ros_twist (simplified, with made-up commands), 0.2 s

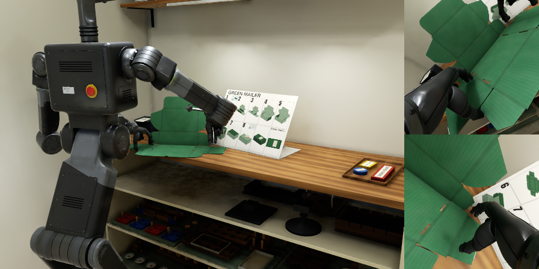R 512 -264 859, -14 -7 -99, 97 17 -15, 83, tips 15 -2 125, 24 96 125, 7 96 126, -10 40 66, -21 39 60. L 412 61 834, 23 -6 -97, -93 28 -23, 83, tips 15 2 124, 24 -96 125, 6 -96 125, -10 -40 66, -21 -39 60. Base. Camera -1189 -927 1367, 89 37 -25, 38 -92 -3

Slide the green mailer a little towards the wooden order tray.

right_twist: {linear: {x: 0.003, y: -0.003, z: -0.050}, angular: {x: 0.00, y: 0.00, z: 0.00}}
right_gripper: {position: 0.083}
right_thumb: {thumb_x: 0.000, thumb_y: 0.000, thumb_z: 0.000}
right_index: {index_x: 0.000, index_y: 0.000, index_z: 0.000}
right_middle: {middle_x: 0.000, middle_y: 0.000, middle_z: 0.000}
right_ring: {ring_x: 0.000, ring_y: 0.000, ring_z: 0.000}
right_little: {little_x: 0.000, little_y: 0.000, little_z: 0.000}
left_twist: {linear: {x: 0.000, y: 0.000, z: 0.000}, angular: {x: 0.00, y: 0.00, z: 0.00}}
left_gripper: {position: 0.083}
left_thumb: {thumb_x: 0.000, thumb_y: 0.000, thumb_z: 0.000}
left_index: {index_x: 0.000, index_y: 0.000, index_z: 0.000}
left_middle: {middle_x: 0.000, middle_y: 0.000, middle_z: 0.000}
left_ring: {ring_x: 0.000, ring_y: 0.000, ring_z: 0.000}
left_little: {little_x: 0.000, little_y: 0.000, little_z: 0.000}
cmd_vel: {linear: {x: 0.000, y: 0.000}, angular: {z: 0.00}}
